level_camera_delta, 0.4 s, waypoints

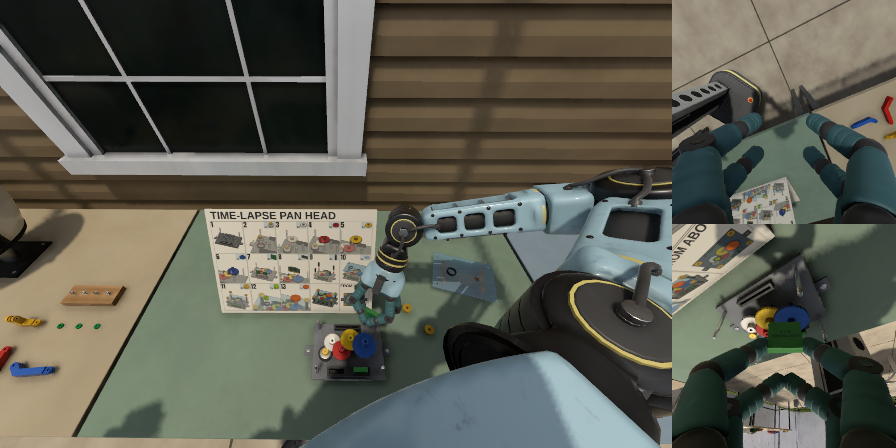R 73 528 204, -25 87 -43, 86 -1 -51, 26, tips 18 -20 130, 19 22 131, -19 6 126, -19 -6 126. L -501 304 -155, 0 100 0, -91 0 42, 40, tips 19 28 131, 19 -28 131, -19 -28 131, -19 27 131. Base. Head -30 48. Camera 675, 0 74 67, 100 0 0

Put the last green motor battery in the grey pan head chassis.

R435530413499447501485t500513496i500479492m500495497r500505497 L499501500500500500501t500500500i500500500m500500500r500501500
